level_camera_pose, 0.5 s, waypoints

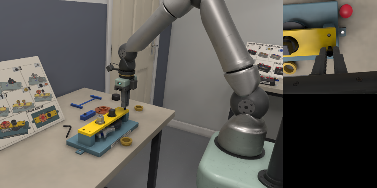R -40 401 997, 0 100 0, 43 0 90, 12. Camera 1360, 3 33 94, 100 -8 0
R490600499500600500543500590012

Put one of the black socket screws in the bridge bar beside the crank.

R490601499500600500543500590008
